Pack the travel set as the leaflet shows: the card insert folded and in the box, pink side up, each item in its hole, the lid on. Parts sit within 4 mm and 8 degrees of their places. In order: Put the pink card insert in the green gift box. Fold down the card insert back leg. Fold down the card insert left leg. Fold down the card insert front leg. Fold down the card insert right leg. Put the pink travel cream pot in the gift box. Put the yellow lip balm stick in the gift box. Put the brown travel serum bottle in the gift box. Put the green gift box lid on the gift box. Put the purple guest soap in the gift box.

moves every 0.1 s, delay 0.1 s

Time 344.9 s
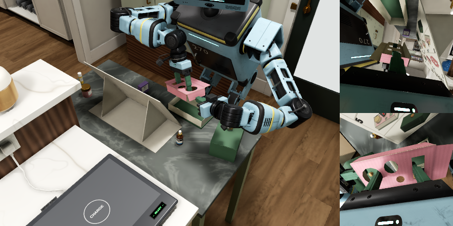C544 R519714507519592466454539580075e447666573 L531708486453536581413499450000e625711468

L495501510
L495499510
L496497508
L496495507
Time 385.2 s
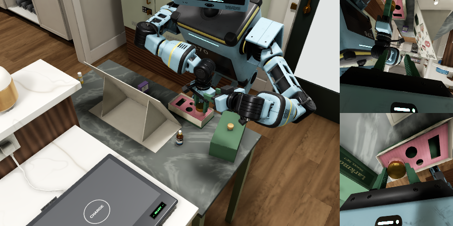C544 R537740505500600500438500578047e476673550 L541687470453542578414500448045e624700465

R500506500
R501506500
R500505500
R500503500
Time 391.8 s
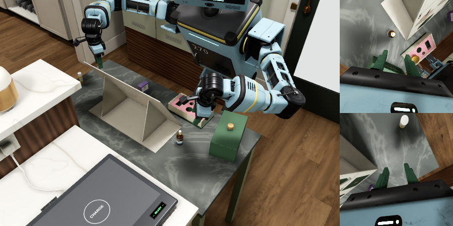C544 R410729573501600500454501589042e429676648 L526716466478595524504476597047e611691461

R459508496500503501500 L484523500490513508500
R464508493500503500500 L485525500491512508500
R471508492500502500503 L487523500493510507500
R478506493500501501500 L490518500494507505500
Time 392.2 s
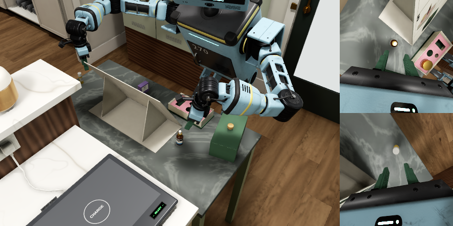C544 R391733572501600500458501591042e427678639 L519727466470594514526494596041e610697462

R485504494500501501496 L493512500496504503500
R492502497 L496506501498502502500
hold
L500500500
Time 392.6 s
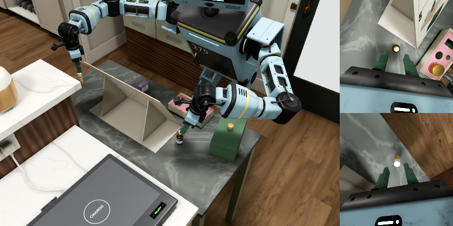C544 R386734571500600500459500591041e426678636 L517731466467594511532500595041e610699462

hold
hold
hold
R500502500500500500503 L499502500500500500503
R499505500500500500497 L498505500500500500497
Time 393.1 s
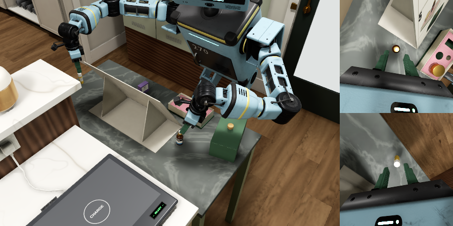C544 R386734571500600500459500591041e426678636 L517731466466594511532500595041e610699462

R499508500 L497508501
R499510500500500500495e500499499 L496511502500500500495e497501500
R499513501 L495514502
R499514500 L494515501
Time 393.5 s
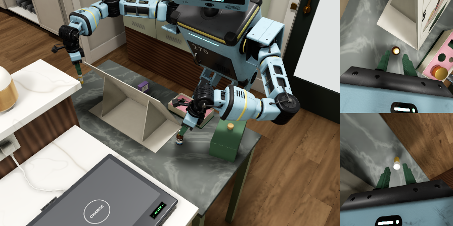C544 R385739571500600500459500591035e426678636 L515736467466594511532500595035e609700463

R499514500 L495515502
R499511500500500500497 L496512502500500500497
R500508500 L497508501500500500507
R500506500 L497506501
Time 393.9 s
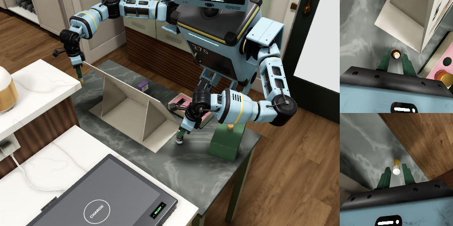C544 R385743571500600500459500591032e426680635 L513741467467594511532500595032e608702463

hold
L500501500
hold
hold
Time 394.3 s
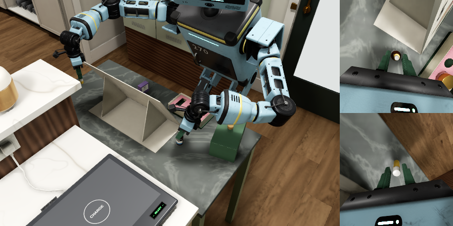C544 R385745571500600500459500591032e426681635 L512742468467594511532500595032e607703463

R500500500
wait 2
R500500500500500500495 L500500500500500500495
hold
R500500500500500500495
L500500500500500500495
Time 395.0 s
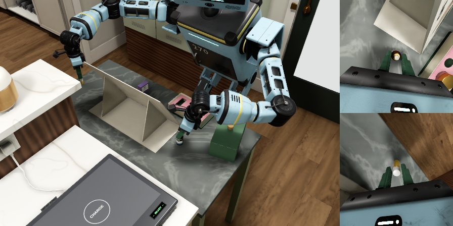C544 R385745571500600500459500591027e426681635 L512742468467594511532500595027e607703463

R500500500500500500495
L500500500500500500495
R500500500500500500495
L500500500500500500495
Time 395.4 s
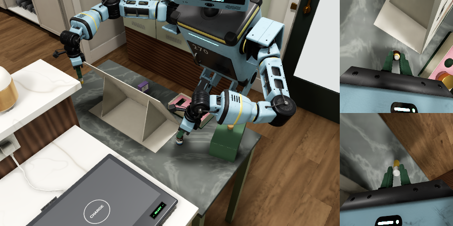C544 R385745571500600500459500591018e426681635 L512742468467594511532500595018e607703463

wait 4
R501496500 L500498500
R502490500 L501495500
R503485500 L502492500
R506482501 L503491501
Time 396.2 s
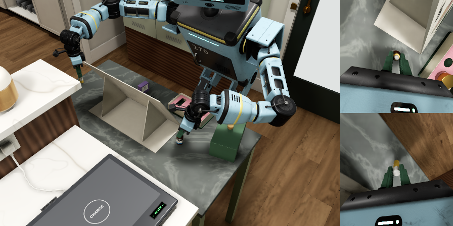C544 R385742571500600500459500591018e426679636 L513741468467594511532500595018e607702463

R513480503500499500500 L504489503
R519479505500498500500 L505488505
R525481507501497500500 L507488506
R528484508501497499500 L508488507
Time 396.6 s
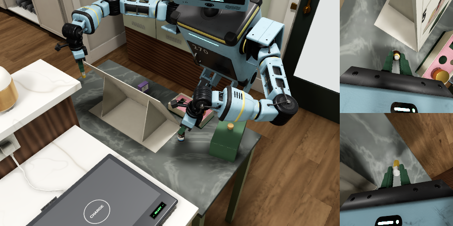C544 R392733572499600500457500590018e428677642 L515736469467594511532500595018e609701463

R530487506500497499500 L509489507
R530488505500497500500 L509490508
R531491502500497500500 L508491509
R532493498500497499500 L508492510
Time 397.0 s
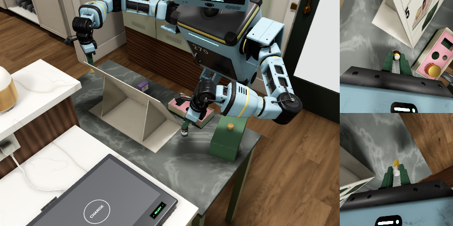C544 R403728575499600500454500589018e429677648 L518732472466594511532500595018e611699463

R532497495500497499500e502495503 L507493512
R533499493500497499500 L507494513e505495499
R533499492500497500500 L507495513
R533499492500496500500 L507495513
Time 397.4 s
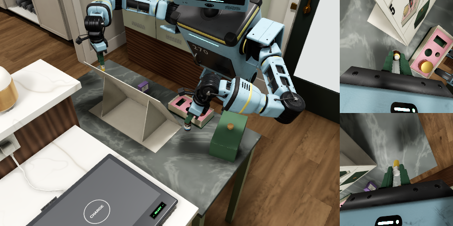C544 R417726573500600500450500586018e430675649 L521729477467594511532500595018e614698462

R534500492500496499500 L507496514
R534500491500497499500 L506496514
R533500491500497500500 L505496514
R533500492500497500500 L504497514
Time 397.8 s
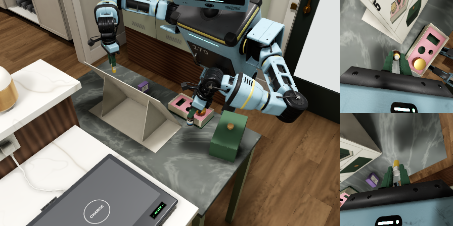C544 R432726570500600500445500584018e429675647 L524727483467594511532500595018e615697462

R533499492500496499500 L503498515
R533499492500496499500e498493485 L501498515
R533500492500497500500 L499499515
R533500491500497500500 L498500516
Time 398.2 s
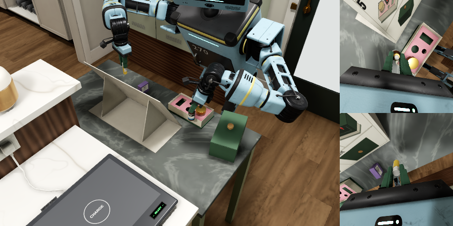C544 R447726566500600500441500581018e428673641 L525726490467594511532500595018e615697462

R532500490500496499500 L498500516
R531500489500496499500 L498501516
R531501487500496500500e500491471 L498501516
R531501485500496500500 L498501516
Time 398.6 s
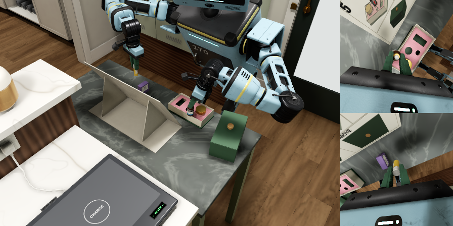C544 R463726562500600500436500577018e427669628 L524726497467594511532500595018e610697462

R531501485500496500500 L499501515
R531501486500496499500 L499502516
R531500486500496499500 L500504515
R530500486499496500500e507492467 L500506514
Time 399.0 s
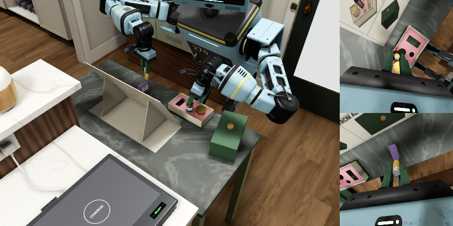C544 R475726556500600500432500573018e428667617 L524727503467594511532500595018e607698462

R527501488499496500500 L501506512
R522501491500497500500 L501506509
R516501494500498500500 L501505507
R512500495500498500500 L500503505
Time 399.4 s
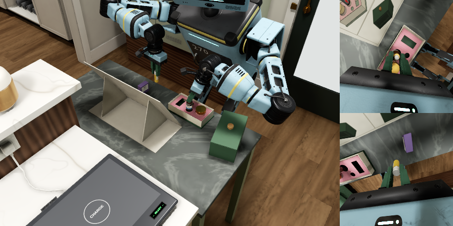C544 R486726551500600500428500569018e431665604 L524729509467594511532500595018e605699462

L500502503
R502500499
hold
hold
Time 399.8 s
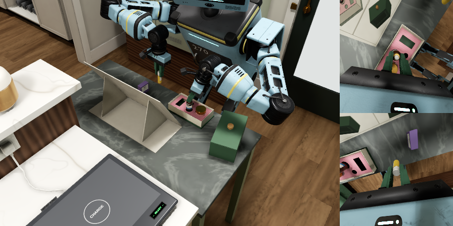C544 R490726550500600500427500568018e432664600 L524731510467594511532500595018e604700462

L500502499
L500504500
L500505500
L501506500
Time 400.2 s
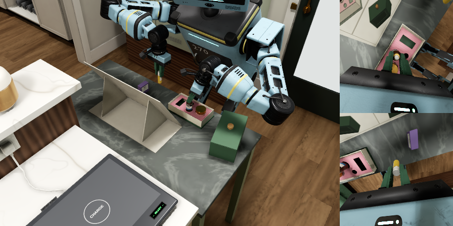C544 R490726550500600500427500568018e432664600 L524732510467594511532500595018e605701463

L501506500
L500505500
L500503500
hold
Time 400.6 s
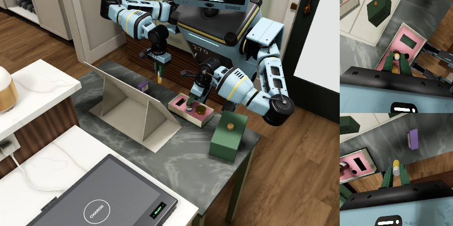C544 R490726550500600500427500568018e432664600 L524734510467594511532500595018e605702463

hold
L500504500
L500508500
L500509500
L500508500
